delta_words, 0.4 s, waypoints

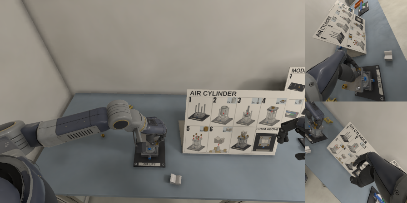R 378 376 199, 0 100 0, -26 0 97, 34, tips 15 22 125, 23 71 125, 6 71 125, -10 41 66, -21 39 60. L 14 539 309, 0 100 0, -92 0 -40, 0, tips 17 -37 124, 16 -58 125, 6 -45 63, -10 -43 56, -22 -42 50. Base. Head 15 45. Camera 666, 0 71 70, 100 0 0

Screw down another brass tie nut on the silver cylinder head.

R right 0 close 1t500500500i500500500r500500499l500500500 L right 0 cw 3t501467483i507532482m500500500r500500500l500500500 B500500500 E500499
